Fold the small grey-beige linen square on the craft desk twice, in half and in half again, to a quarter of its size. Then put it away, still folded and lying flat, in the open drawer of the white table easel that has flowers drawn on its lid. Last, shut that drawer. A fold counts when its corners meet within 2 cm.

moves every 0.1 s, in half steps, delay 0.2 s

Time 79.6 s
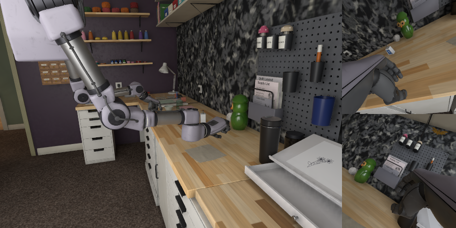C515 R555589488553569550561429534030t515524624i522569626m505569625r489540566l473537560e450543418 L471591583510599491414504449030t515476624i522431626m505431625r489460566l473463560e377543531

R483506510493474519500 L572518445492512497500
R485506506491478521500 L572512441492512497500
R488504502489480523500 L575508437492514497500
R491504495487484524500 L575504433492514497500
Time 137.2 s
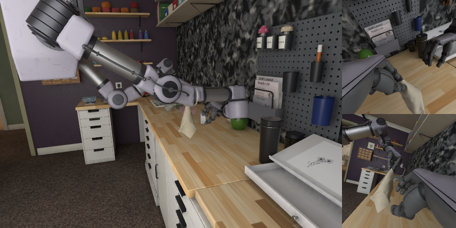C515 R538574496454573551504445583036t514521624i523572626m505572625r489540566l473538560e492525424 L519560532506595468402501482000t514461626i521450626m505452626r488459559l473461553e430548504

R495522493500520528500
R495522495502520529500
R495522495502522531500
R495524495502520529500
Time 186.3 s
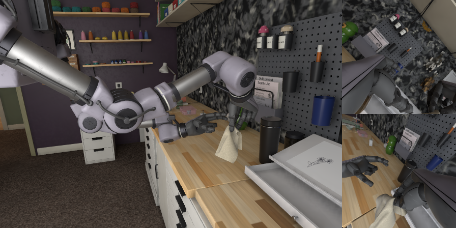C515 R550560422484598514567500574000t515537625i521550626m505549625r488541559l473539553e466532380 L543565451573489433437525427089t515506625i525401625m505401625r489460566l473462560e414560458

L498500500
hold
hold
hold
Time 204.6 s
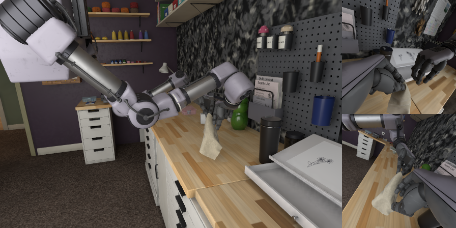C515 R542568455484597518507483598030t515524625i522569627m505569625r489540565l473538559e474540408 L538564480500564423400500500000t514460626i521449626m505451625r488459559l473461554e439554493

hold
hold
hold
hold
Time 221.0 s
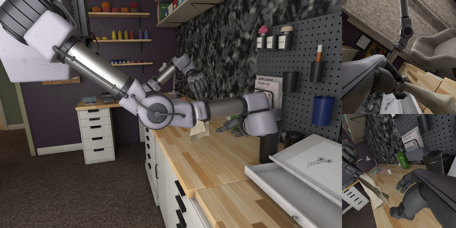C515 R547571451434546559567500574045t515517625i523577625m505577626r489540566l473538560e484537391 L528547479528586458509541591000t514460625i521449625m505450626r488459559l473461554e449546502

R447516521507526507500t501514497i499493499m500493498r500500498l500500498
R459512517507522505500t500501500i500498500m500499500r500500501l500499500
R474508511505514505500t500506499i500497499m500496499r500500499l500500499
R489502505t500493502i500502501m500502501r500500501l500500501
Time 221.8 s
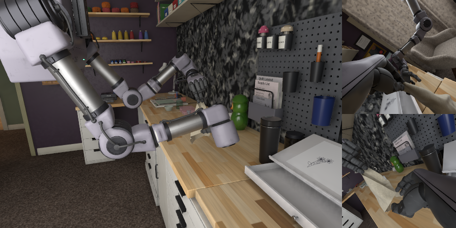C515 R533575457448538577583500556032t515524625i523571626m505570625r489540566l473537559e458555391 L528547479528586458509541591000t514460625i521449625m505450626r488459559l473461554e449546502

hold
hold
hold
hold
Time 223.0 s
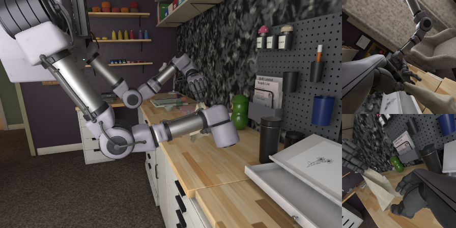C515 R533575457448538576583500556034t515523625i523572626m505571625r489540566l473537560e458555391 L528547479528586458509541591000t514460625i521449625m505450626r488459559l473461554e449546502

R492504515
R491504519
R489504519
R489504521
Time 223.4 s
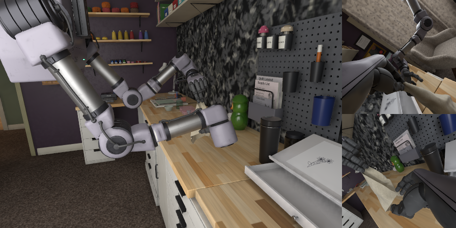C515 R532575459448537577583500556034t515523625i523572626m505571625r489540566l473537560e457555393 L528547479528586458509541591000t514460625i521449625m505450626r488459559l473461554e449546502

R488504519
R489504519
R490502517
R492500513
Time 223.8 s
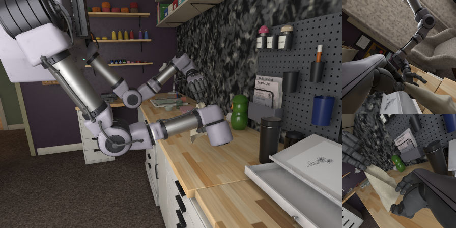C515 R529576463448538577583500556034t515523625i523572626m505571625r489540566l473537560e455555396 L528547479528586458509541591000t514460625i521449625m505450626r488459559l473461554e449546502

R495500509
hold
hold
hold
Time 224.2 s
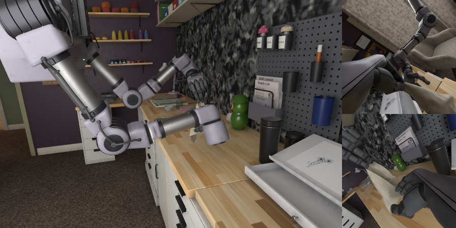C515 R528576466448538577583500556034t515523625i523572626m505571625r489540566l473537560e453556399 L528547479528586458509541591000t514460625i521449625m505450626r488459559l473461554e449546502

hold
hold
hold
hold
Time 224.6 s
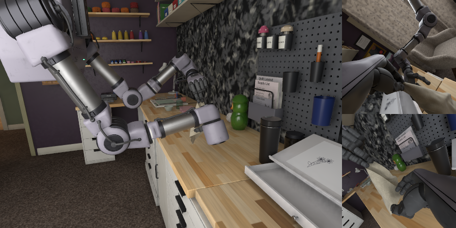C515 R528576466448538577583500556034t515523625i523572626m505571625r489540566l473537560e453555399 L528547479528586458509541591000t514460625i521449625m505450626r488459559l473461554e449546502

R501502496502502500500
R503504490506504503500
R504506482509506505500
R507506477511508507500
R508508473511508507500
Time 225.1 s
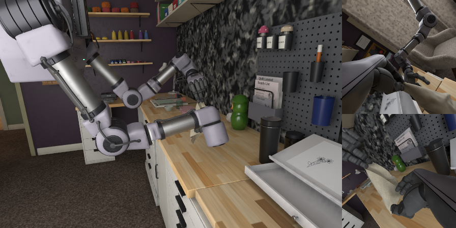C515 R528577465449535578584500555034t515523625i523572626m505571625r489540566l473537560e453556398 L528547479528586458509541591000t514460625i521449625m505450626r488459559l473461554e449546502

R508508473513508508500
R508508473513508508500
R508508473513510508500
R505506480509508505500
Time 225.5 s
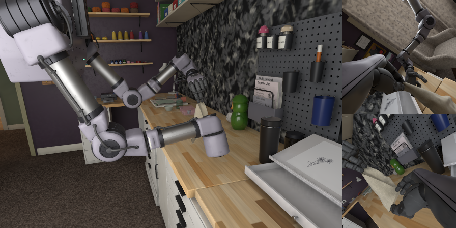C515 R530578460452525584587500550034t515523625i523572626m505571625r489540566l473537560e453557391 L528547479528586458509541591000t514460625i521449625m505450626r488459559l473461554e449546502

R502504488506504503500
R503502494
hold
R500500500
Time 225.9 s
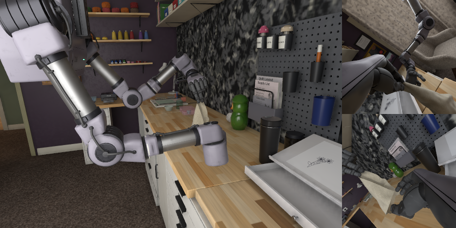C515 R531579456455518587589500546034t515523625i523572626m505571625r489540566l473537560e452558387 L528547479528586458509541591000t514460625i521449625m505450626r488459559l473461554e449546502

hold
hold
hold
hold
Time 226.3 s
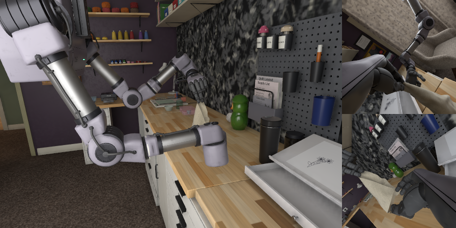C515 R531579456455518587589500546034t515523625i523572626m505571625r489540566l473537560e452558386 L528547479528586458509541591000t514460625i521449625m505450626r488459559l473461554e449546502

hold
hold
hold
hold
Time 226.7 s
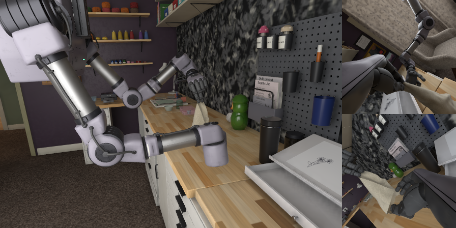C515 R531579456455518587589500546034t515523625i523572626m505571625r489540566l473537560e452558386 L528547479528586458509541591000t514460625i521449625m505450626r488459559l473461554e449546502

hold
hold
hold
hold
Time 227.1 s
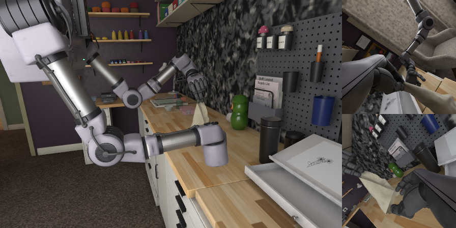C515 R531579456455518587589500546034t515523625i523572626m505571625r489540566l473537560e452558386 L528547479528586458509541591000t514460625i521449625m505450626r488459559l473461554e449546502

hold
hold
hold
hold
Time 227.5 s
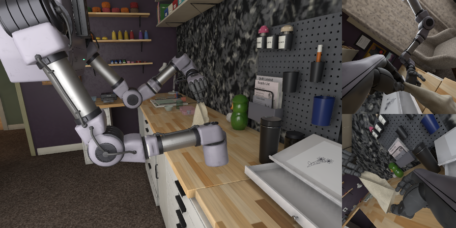C515 R531579456455518587589500546034t515523625i523572626m505571625r489540566l473537560e452558386 L528547479528586458509541591000t514460625i521449625m505450626r488459559l473461554e449546502

L500500502501500496500
R502500500 L500500502501500492500
R502500502500498500500 L499500504504498488500
R504502502498496500500 L499500506504498482500
R506502503496496498500 L499500508505498476500
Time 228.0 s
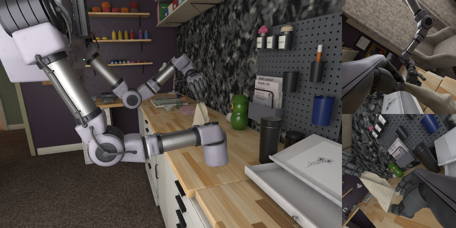C515 R531579456455518587589500546034t515523625i523572626m505571625r489540566l473537560e452558386 L528547479531586459511540591000t514460625i521449625m505450626r488459559l473461554e448547502

R504502502496494498500 L499500510506496472500
R504502502496494498500 L499500510506496471500
R506502503496494498500 L499500508506496471500
R508504503496494498500 L499502510506496469500
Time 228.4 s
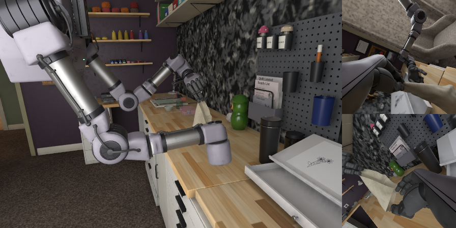C515 R532579457452520585587500549034t515523625i523572626m505571625r489540566l473537560e455557387 L528547481547580463515534593000t513460625i521449625m505450626r488459559l473461554e444550503

R508502503496494498500 L499502510506498467500
R506502503496494499500 L501502510506498469500
R506502503496496499500 L501502510504496472500
R504502502496496498500 L499500508503496476500
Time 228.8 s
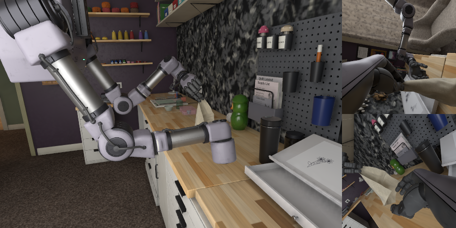C515 R533580457448523582585500553034t515523625i523572626m505571625r489540566l473537560e459555388 L529547484566568468520525595000t513460625i521449625m505450626r488459559l473461554e437553504

R502502502498496498500 L499500506505498480500
R502502502 L499502504504498484500
R504500501498498500500 L501502504501500490500
L500500502501500496500
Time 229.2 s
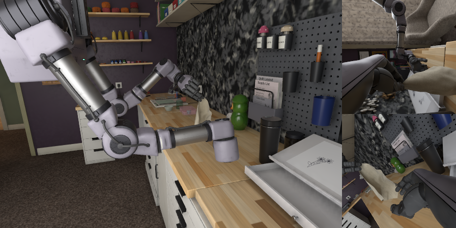C515 R534581457446525580583500556034t515523625i523572626m505571625r489540566l473537560e461554389 L529546485577557472522518596000t513460625i521449625m505450626r488459559l473461554e431556505

hold
hold
hold
hold
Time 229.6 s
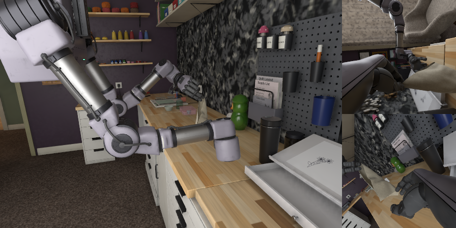C515 R534581457446526580583500556034t515523625i523572626m505571625r489540566l473537560e462553389 L529546486579555472522517596000t513460625i521449625m505450626r488459559l473461554e429556505

hold
hold
hold
hold
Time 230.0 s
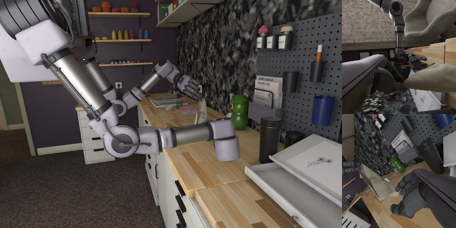C515 R534581457446526580583500556034t515523625i523572626m505571625r489540566l473537560e462553389 L529546486579555472522517596000t513460625i521449625m505450626r488459559l473461554e429556505

hold
hold
hold
hold
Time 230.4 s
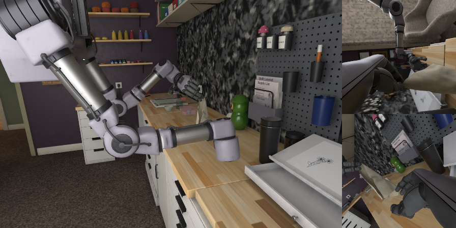C515 R534581457446526580583500556034t515523625i523572626m505571625r489540566l473537560e462553389 L529546486579555472522517596000t513460625i521449625m505450626r488459559l473461554e429556505

hold
hold
hold
hold
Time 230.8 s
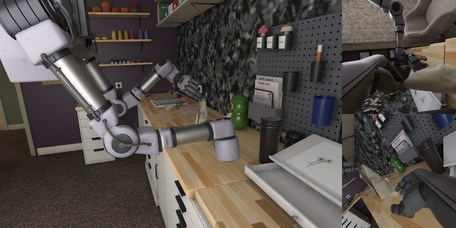C515 R534581457446526580583500556034t515523625i523572626m505571625r489540566l473537560e462553389 L529546486579555472522517596000t513460625i521449625m505450626r488459559l473461554e429556505

hold
hold
hold
hold
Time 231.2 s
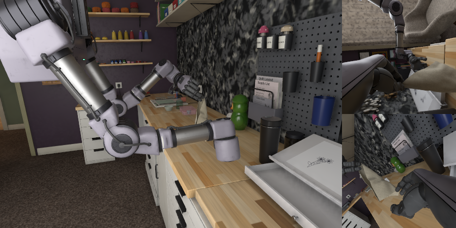C515 R534581457446526580583500556034t515523625i523572626m505571625r489540566l473537560e462553389 L529546486579555472522517596000t513460625i521449625m505450626r488459559l473461554e429556505

R500498500 L500500500500500502500
R498496500502502500500 L500500498499500506500
R498494498 L501500496499502510500
R497492496502504500500 L499500496496502514500
R499486496502506500500 L501498494496502518500
R497484494502506502500 L499498494495502522500
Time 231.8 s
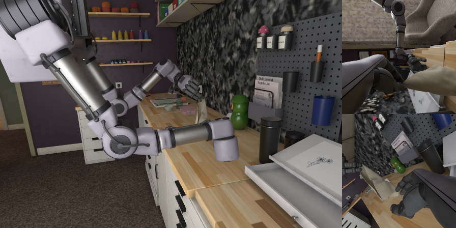C515 R534580457447525581583500555034t515523625i523572626m505571625r489540566l473537560e461554389 L529547485575559471522519596000t513460625i521449625m505450626r488459559l473461554e431556505

R495484491504506502500 L501498492495502524500
R495482491504508502500 L501500490494504528500
R495480493504508502500 L501500490494504529500
R497478494504508501500 L501498490494504529500
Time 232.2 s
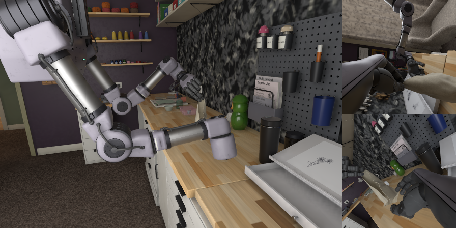C515 R533576456450523584586500551034t515523625i523572626m505571625r489540566l473537560e458556387 L529547484564569467519526594000t514460626i521449625m505450626r488459559l473461554e435554504

R495480491504508502500 L501498490496504530500
R493482491504506502500 L501500490496502528500m500504498
R495482491504506502500 L501500492495502526500
R497484494504506501500 L499500492495502524500
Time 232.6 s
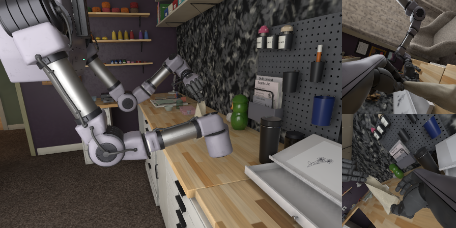C515 R532572454455520587589500546034t515523625i523572626m505571625r489540566l473537560e453558386 L528547481547580463515534593000t514460626i521449625m505450626r488459559l473461554e442550503

R497486496504506501500 L501498494495502520500
R497490496 L501500494496502516500
R498492498502502502500 L500500498498502512500
L500500498499500508500
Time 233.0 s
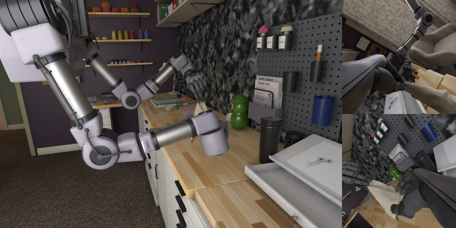C515 R532568453459518589591500542034t515523625i523572626m505571625r489540566l473537560e449559385 L528547479533585459511540591000t514460626i521449625m505450626r488459559l473461554e447548502

R498498500500502500500 L500500498499500504500
L500500500
hold
hold
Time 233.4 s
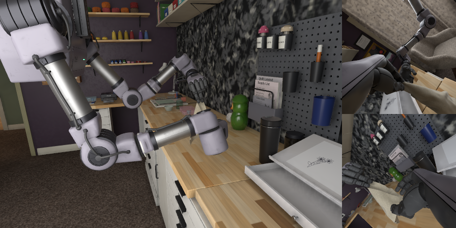C515 R531567453460518590591500541034t515523625i523572626m505571625r489540566l473537560e448560384 L528547479528586458509541591000t514460626i521449625m505450626r488459559l473461554e449546502

hold
hold
hold
hold
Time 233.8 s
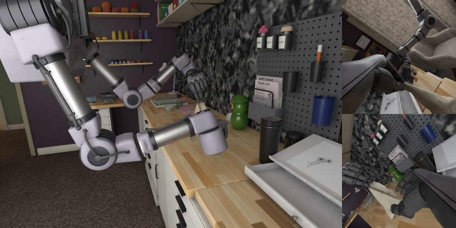C515 R531567453460518590591500541034t515523625i523572626m505571625r489540566l473537560e448560384 L528547479528586458509541591000t514460626i521449625m505450626r488459559l473461554e449546502

hold
hold
hold
hold
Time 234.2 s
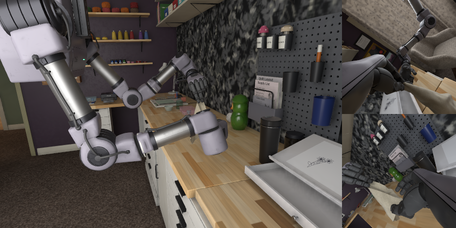C515 R531567453460518590591500541034t515523625i523572626m505571625r489540566l473537560e448560384 L528547479528586458509541591000t514460626i521449625m505450626r488459559l473461554e449546502

hold
hold
hold
hold
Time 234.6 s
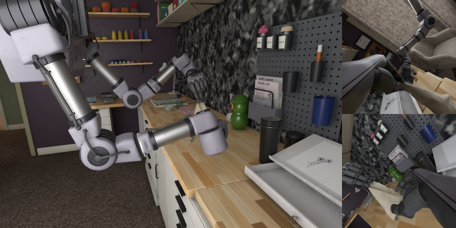C515 R531567453460518590591500541034t515523625i523572626m505571625r489540566l473537560e448560384 L528547479528586458509541591000t514460626i521449625m505450626r488459559l473461554e449546502

hold
hold
hold
hold
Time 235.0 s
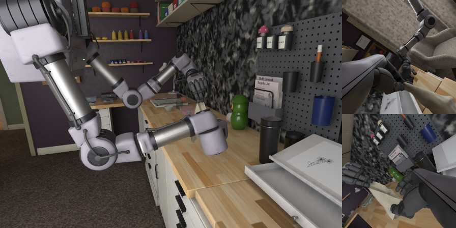C515 R531567453460518590591500541034t515523625i523572626m505571625r489540566l473537560e448560384 L528547479528586458509541591000t514460626i521449625m505450626r488459559l473461554e449546502

hold
hold
hold
hold
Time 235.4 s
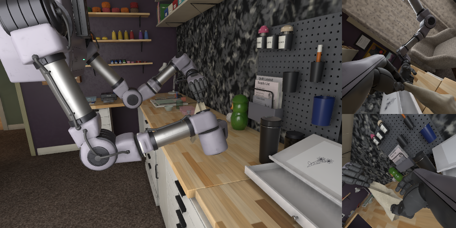C515 R531567453460518590591500541034t515523625i523572626m505571625r489540566l473537560e448560384 L528547479528586458509541591000t514460626i521449625m505450626r488459559l473461554e449546502

hold
hold
hold
hold
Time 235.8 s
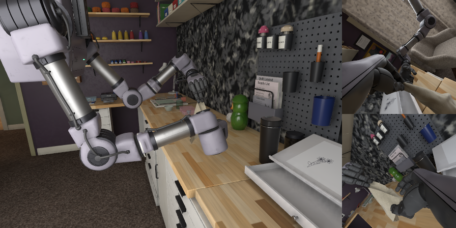C515 R531567453460518590591500541034t515523625i523572626m505571625r489540566l473537560e448560384 L528547479528586458509541591000t514460626i521449625m505450626r488459559l473461554e449546502

hold
hold
hold
hold
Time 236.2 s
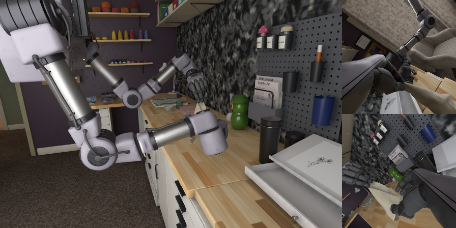C515 R531567453460518590591500541034t515523625i523572626m505571625r489540566l473537560e448560384 L528547479528586458509541591000t514460626i521449625m505450626r488459559l473461554e449546502

hold
hold
hold
hold
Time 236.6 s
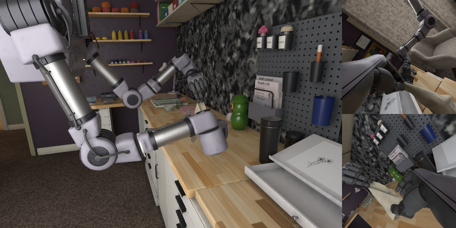C515 R531567453460518590591500541034t515523625i523572626m505571625r489540566l473537560e448560384 L528547479528586458509541591000t514460626i521449625m505450626r488459559l473461554e449546502

hold
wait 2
Rt500502500i500498500m500499500
R504508501504502502500m500498500
R506516503508506503500
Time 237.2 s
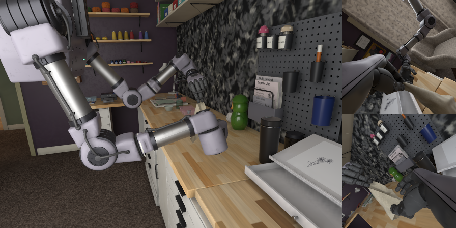C515 R531567453460518590591500541034t515523625i523572626m505571625r489540566l473537560e448560384 L528547479528586458509541591000t514460626i521449625m505450626r488459559l473461554e449546502

R510528503514510504500
R509538505519512507500
R513546506521514507500
R515548506521516507500
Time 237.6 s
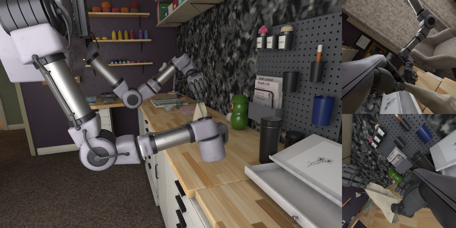C515 R533571453464510593593499536030t515524625i523570626m505569625r489540566l473537560e448560384 L528547479528586458509541591000t514460626i521449625m505450626r488459559l473461554e449546502

R515548506521516507500
R514544504519514507500
R510532503515512506500
R506522501509508505500
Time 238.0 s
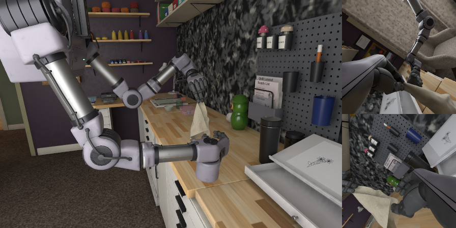C515 R536581455474493596597499526030t515524625i523570626m505569625r489540566l473537560e450559384 L528547479528586459509541591000t514460626i521449625m505450626r488459559l473461554e449546502

R502510500504504502500
hold
hold
hold
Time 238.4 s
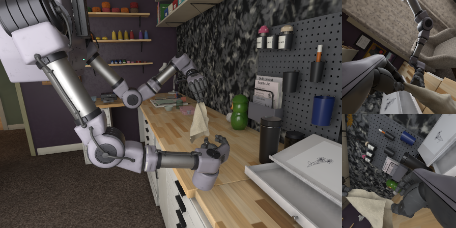C515 R538584455479486597598500521030t515524625i523570626m505569625r489540566l473537560e453558384 L528547479528586458509541591000t514460626i521449625m505450626r488459559l473461554e449546502

hold
hold
hold
hold
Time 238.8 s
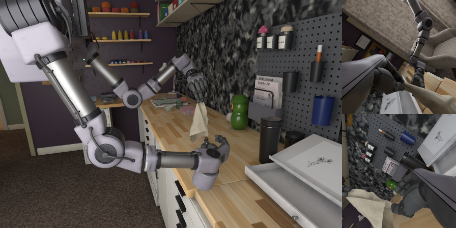C515 R538584455479486597598500521030t515524625i523570626m505569625r489540566l473537560e453558384 L528547479528586458509541591000t514460626i521449625m505450626r488459559l473461554e449546502

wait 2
R499500506
R498500512
R497500522
R496498530
R496498534
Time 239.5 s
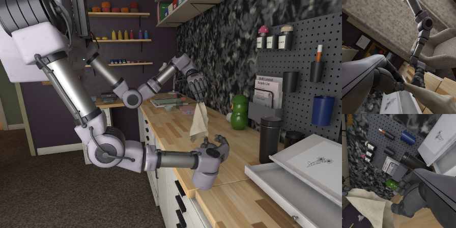C515 R538584456479486597598500521030t515524625i523570626m505569625r489540566l473537560e453558385 L528547479528586458509541591000t514460626i521449625m505450626r488459559l473461554e449546502

R496498534
R496500534
R496500530
R497500522
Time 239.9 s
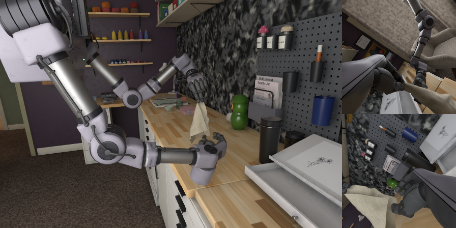C515 R537584463479486597598500521030t515524625i523570626m505569625r489540566l473537560e453558389 L528547479528586458509541591000t514460626i521449625m505450626r488459559l473461554e449546502

R498498516
hold
hold
hold
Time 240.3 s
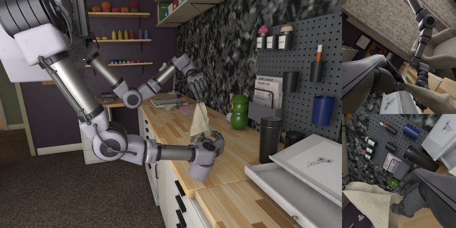C515 R536584468479486597598500521030t515524625i523570626m505569625r489540566l473537560e453557393 L528547479528586458509541591000t514460626i521449625m505450626r488459559l473461554e449546502

hold
hold
hold
hold
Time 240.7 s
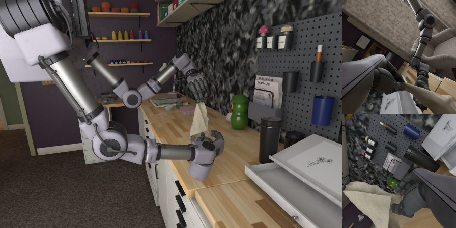C515 R536584468479486597598500521030t515524625i523570626m505569625r489540566l473537560e453557393 L528547479528586458509541591000t514460626i521449625m505450626r488459559l473461554e449546502

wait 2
Rt500502500i500496500m500498500
Rt500505500i499494500m500495500
Rt500505500i499494500m500495500
Rt500505500i499493500m500495500
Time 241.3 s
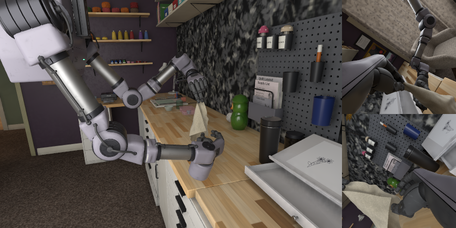C515 R536584468479486597598500521029t515525625i522569626m505569625r489540566l473537560e453557393 L528547479528586458509541591000t514460626i521449625m505450626r488459559l473461554e449546502

Rt500505500i499493500m500495500
Rt500505500i499493500m500495500
Rt500505500i499493500m500494500
Rt500505500i499493499m500494500
